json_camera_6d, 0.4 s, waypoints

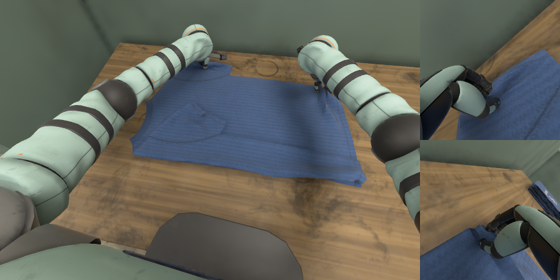R 386 -173 646, 6 40 92, 100 -9 -2, 8, tips 14 34 102, 18 52 104, 4 57 104. L -18 -286 727, 5 44 90, 3 90 -44, 5, tips 14 -35 101, 18 -50 103, 4 -54 103. Base. Head 14 52. Camera 512, -4 -48 -88
{"right": {"position": [0.386, -0.173, 0.646], "rotation": [-0.077, -0.912, 0.402, 0.995, -0.095, -0.023], "gripper": 0.008, "thumb": [0.014, 0.034, 0.102], "index": [0.018, 0.052, 0.104], "middle": [0.004, 0.057, 0.104]}, "left": {"position": [-0.018, -0.286, 0.727], "rotation": [0.999, -0.045, -0.028, 0.028, 0.896, -0.443], "gripper": 0.005, "thumb": [0.014, -0.035, 0.101], "index": [0.018, -0.050, 0.103], "middle": [0.004, -0.054, 0.103]}, "base": [0.000, 0.000, 0.000], "head": [0.243, 0.908]}

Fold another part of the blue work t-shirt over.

{"right": {"position": [0.381, -0.170, 0.649], "rotation": [-0.077, -0.912, 0.403, 0.996, -0.092, -0.019], "gripper": 0.000, "thumb": [0.014, 0.040, 0.100], "index": [0.017, 0.046, 0.103], "middle": [0.004, 0.054, 0.104]}, "left": {"position": [-0.018, -0.280, 0.728], "rotation": [0.999, -0.044, -0.027, 0.027, 0.894, -0.447], "gripper": 0.000, "thumb": [0.014, -0.039, 0.100], "index": [0.017, -0.045, 0.102], "middle": [0.004, -0.053, 0.103]}, "base": [0.000, 0.000, 0.000], "head": [0.242, 0.908]}
